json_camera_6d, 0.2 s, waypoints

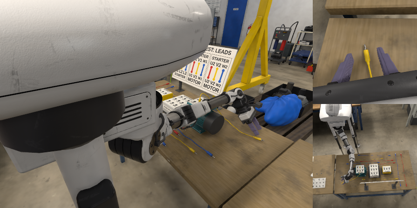R 541 140 899, 53 85 -2, -63 37 -68, 50. Base. Camera 610, -1 -88 -47
{"arm": {"position": [0.541, 0.140, 0.899], "rotation": [0.569, -0.372, -0.733, -0.630, 0.375, -0.680], "gripper": 0.050}, "base": [0.000, 0.000, 0.000]}

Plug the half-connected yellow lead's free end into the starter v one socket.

{"arm": {"position": [0.542, 0.144, 0.899], "rotation": [0.569, -0.372, -0.734, -0.631, 0.375, -0.679], "gripper": 0.023}, "base": [0.000, 0.000, 0.000]}
